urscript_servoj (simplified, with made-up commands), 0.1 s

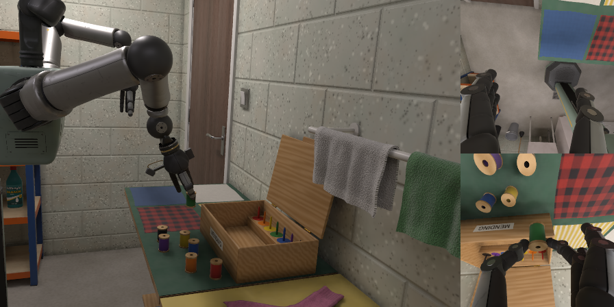R joints 119 37 -121 130 -65 -16 89, 507 -167 152, 43 0 -90, 0 100 0, 26, tips 0 -22 145, 23 78 145, 0 22 146, -23 78 145. L joints 6 136 5 120 -72 44 -142, 374 423 341, 0 0 -100, 0 -100 0, 126, tips 0 76 145, 23 -74 147, 0 -74 147, -23 -74 147. Torso joints 724. Base. Camera 205 -1332 527, 34 92 -20, 94 -33 6
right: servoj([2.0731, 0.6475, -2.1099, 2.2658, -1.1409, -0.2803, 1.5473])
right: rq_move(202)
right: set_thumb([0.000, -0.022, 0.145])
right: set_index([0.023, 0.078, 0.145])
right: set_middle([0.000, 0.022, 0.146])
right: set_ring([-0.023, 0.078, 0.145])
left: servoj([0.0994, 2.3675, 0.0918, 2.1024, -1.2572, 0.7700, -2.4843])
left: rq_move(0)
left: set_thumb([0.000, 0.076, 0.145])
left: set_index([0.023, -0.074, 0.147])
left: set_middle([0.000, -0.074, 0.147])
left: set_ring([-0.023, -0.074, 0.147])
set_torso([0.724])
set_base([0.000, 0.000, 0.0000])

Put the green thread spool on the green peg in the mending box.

right: servoj([2.0998, 0.6837, -2.1070, 2.1872, -1.1327, -0.2176, 1.4409])
right: rq_move(231)
right: set_thumb([0.000, -0.014, 0.142])
right: set_middle([0.000, 0.010, 0.143])
left: servoj([0.0974, 2.3686, 0.0931, 2.1007, -1.2568, 0.7708, -2.4844])
